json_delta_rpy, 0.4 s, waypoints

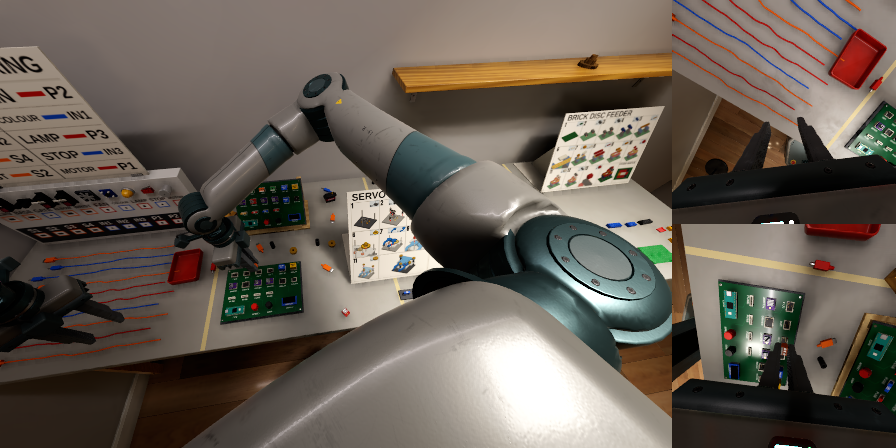R 501 10 69, -5 -11 -99, 91 -42 0, 12. L 505 355 126, 0 0 -100, 27 -96 0, 50. Base. Head -33 54. Camera 117 -37 692, 49 -32 -81, -55 -84 0

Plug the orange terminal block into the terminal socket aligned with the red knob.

{"right": {"position": {"x": 0.3, "y": -2.4, "z": 0.1}, "rotation": {"roll": 0.0, "pitch": 0.0, "yaw": -0.1}, "grip": 0.00}, "left": {"position": {"x": -0.1, "y": -0.2, "z": 0.1}, "rotation": {"roll": 0.1, "pitch": 0.0, "yaw": 0.0}}, "base": {"forward": 0.0, "left": -0.2, "turn_left": 0.0}}
